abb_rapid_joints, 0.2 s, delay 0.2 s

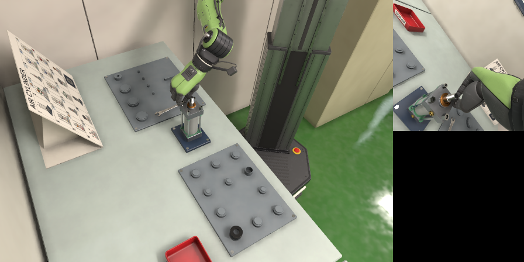R joints -14 39 110 -82 53, 372 -436 162, -17 -18 -97, 73 -68 0, 0, tips 16 36 124, 16 57 126, 6 44 69, -10 41 60. Torso joints 946. Base. Camera 1085 -334 881, -64 -5 -77, -11 99 3
MoveAbsJ [-13.6,39.2,110.2,-81.5,52.8], vmax, fine, tool0;
g_MoveTo 0.0;
Set_thumb [15.6,36.0,124.2];
Set_index [15.9,57.4,125.9];
Set_middle [6.4,43.7,68.6];
Set_ring [-9.9,41.3,60.3];
Set_torso [945.8];
Set_base [0.0,0.0,0.0];

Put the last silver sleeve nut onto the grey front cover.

MoveAbsJ [-13.7,39.1,110.2,-82.1,55.1], vmax, fine, tool0;
Set_thumb [15.9,40.4,122.6];
Set_index [16.9,50.5,123.9];
Set_middle [6.3,43.6,68.4];
Set_ring [-9.9,41.3,60.2];
